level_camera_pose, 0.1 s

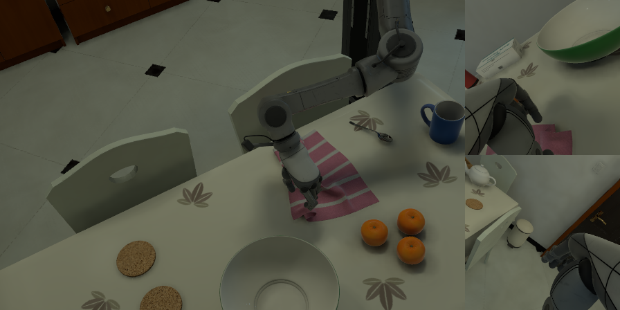R -165 656 1226, 0 100 0, -89 0 -45, 104, tips 9 -10 133, 25 112 135, 7 113 135, -11 113 131. L 33 1003 709, -2 100 -1, -57 -1 82, 27, tips 15 -19 122, 17 -78 124, 7 -47 80, -11 -43 71. Camera 1057, -10 75 65, 99 13 0
R459664557500600500411500455104t500500500i500500500m500500500r500500500 L508751427498600499443499582027t500500500i500500500m500500500r500500500

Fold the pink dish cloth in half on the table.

L507751427499600499440500580023t500497500m500500499
